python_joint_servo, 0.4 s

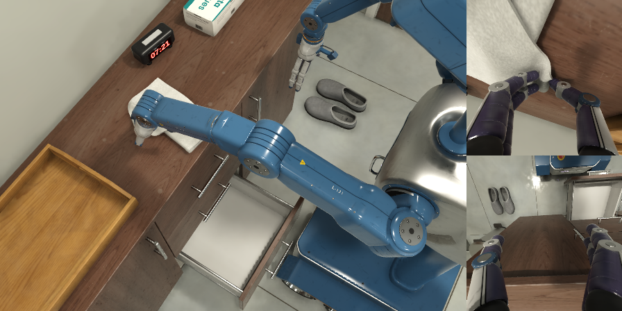R joints 149 -4 111 5 -37 -91, 502 -210 802, 0 -1 -100, 1 100 -1, 126, tips 0 -75 146, 12 74 147, -12 74 147. L joints 115 3 44 6 -47 -79, 795 238 821, 39 -8 -92, -26 95 -19, 15, tips 0 16 145, 12 -16 147, -12 -16 147. Torso joints 556. Camera 213 629 1955, 25 -36 -90, -85 -53 -2
right.servo_j([2.593, -0.070, 1.931, 0.088, -0.645, -1.595])
right.gripper.move(0.126)
right.move_thumb(0.000, -0.075, 0.146)
right.move_index(0.012, 0.074, 0.147)
right.move_middle(-0.012, 0.074, 0.147)
left.servo_j([2.001, 0.054, 0.766, 0.105, -0.825, -1.381])
left.gripper.move(0.015)
left.move_thumb(0.000, 0.016, 0.145)
left.move_index(0.012, -0.016, 0.147)
left.move_middle(-0.012, -0.016, 0.147)
torso.move(0.556)

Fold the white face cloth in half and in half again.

right.servo_j([2.591, -0.069, 1.928, 0.087, -0.646, -1.595])
left.servo_j([1.992, 0.057, 0.760, 0.144, -0.825, -1.302])
left.gripper.move(0.000)
left.move_thumb(0.000, 0.009, 0.146)
left.move_index(0.012, -0.008, 0.147)
left.move_middle(-0.012, -0.006, 0.147)
